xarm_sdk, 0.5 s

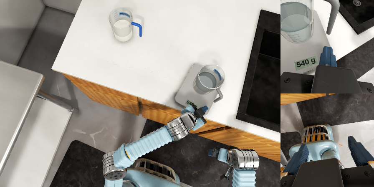R 424 -202 933, 0 0 -100, 0 -100 0, 94. L 592 -61 990, 61 -48 -63, -62 -78 0, 0. Camera 358 150 1950, 22 8 -97, 31 -95 -1
right.set_servo_cartesian([424.1, -202.4, 933.2, 179.9, 0.0, 0.0])
right.set_gripper_position(850)
left.set_servo_cartesian([592.4, -61.5, 989.7, -179.7, -51.3, -38.8])
left.set_gripper_position(0)

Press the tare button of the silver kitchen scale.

right.set_servo_cartesian([424.1, -202.3, 933.3, 179.9, 0.0, 0.0])
left.set_servo_cartesian([597.6, -65.6, 962.4, -179.8, -51.3, -38.7])
